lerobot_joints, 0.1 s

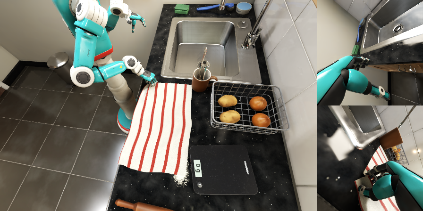R joints -50 16 18 133 -10 -59 53, 135 -296 10, -4 -9 -100, 71 -70 4, 17, tips 9 13 82, 13 39 83, 3 41 82, -8 39 81, -18 39 72. L joints 18 -3 -53 128 -21 -115 42, 253 -24 129, 0 0 -100, -100 0 0, 63, tips 10 8 81, 14 -69 82, 3 -70 83, -8 -70 80, -19 -69 68. Torso joints 448. Camera -58 -731 625, 21 43 -88, 81 -58 -9
{"right_j1.pos": -50.1, "right_j2.pos": 16.1, "right_j3.pos": 17.6, "right_j4.pos": 132.7, "right_j5.pos": -10.4, "right_j6.pos": -59.5, "right_j7.pos": 53.1, "right_grip.pos": 27, "right_thumb_x.pos": 9.2, "right_thumb_y.pos": 12.9, "right_thumb_z.pos": 81.6, "right_index_x.pos": 13.4, "right_index_y.pos": 38.7, "right_index_z.pos": 82.6, "right_middle_x.pos": 2.6, "right_middle_y.pos": 41.2, "right_middle_z.pos": 82.3, "right_ring_x.pos": -8.1, "right_ring_y.pos": 38.7, "right_ring_z.pos": 80.5, "right_little_x.pos": -18.5, "right_little_y.pos": 39.3, "right_little_z.pos": 71.9, "left_j1.pos": 17.8, "left_j2.pos": -2.5, "left_j3.pos": -53.5, "left_j4.pos": 128.4, "left_j5.pos": -21.1, "left_j6.pos": -115.3, "left_j7.pos": 41.7, "left_grip.pos": 100, "left_thumb_x.pos": 10.0, "left_thumb_y.pos": 7.6, "left_thumb_z.pos": 81.3, "left_index_x.pos": 13.9, "left_index_y.pos": -69.4, "left_index_z.pos": 82.1, "left_middle_x.pos": 2.7, "left_middle_y.pos": -69.7, "left_middle_z.pos": 82.7, "left_ring_x.pos": -8.3, "left_ring_y.pos": -70.3, "left_ring_z.pos": 80.2, "left_little_x.pos": -18.6, "left_little_y.pos": -68.6, "left_little_z.pos": 67.6, "t1.pos": 448.1}

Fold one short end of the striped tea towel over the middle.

{"right_j1.pos": -49.5, "right_j2.pos": 16.5, "right_j3.pos": 17.8, "right_j4.pos": 131.9, "right_j5.pos": -10.0, "right_j6.pos": -59.3, "right_j7.pos": 53.1, "right_grip.pos": 15, "right_thumb_x.pos": 10.3, "right_thumb_y.pos": 17.5, "right_thumb_z.pos": 81.6, "right_index_x.pos": 13.4, "right_index_y.pos": 34.2, "right_index_z.pos": 82.6, "right_middle_x.pos": 2.6, "right_middle_y.pos": 37.2, "right_middle_z.pos": 82.3, "right_ring_x.pos": -8.1, "right_ring_y.pos": 33.2, "right_ring_z.pos": 80.5, "right_little_x.pos": -18.5, "right_little_y.pos": 34.3, "right_little_z.pos": 71.9, "left_j1.pos": 17.8, "left_j2.pos": -2.6, "left_j3.pos": -53.4, "left_j4.pos": 128.4, "left_j5.pos": -21.1, "left_j6.pos": -115.3, "left_j7.pos": 41.6, "left_grip.pos": 100, "left_thumb_x.pos": 10.0, "left_thumb_y.pos": 7.6, "left_thumb_z.pos": 81.3, "left_index_x.pos": 13.9, "left_index_y.pos": -69.4, "left_index_z.pos": 82.1, "left_middle_x.pos": 2.7, "left_middle_y.pos": -69.7, "left_middle_z.pos": 82.7, "left_ring_x.pos": -8.3, "left_ring_y.pos": -70.3, "left_ring_z.pos": 80.2, "left_little_x.pos": -18.6, "left_little_y.pos": -68.6, "left_little_z.pos": 67.6, "t1.pos": 448.0}
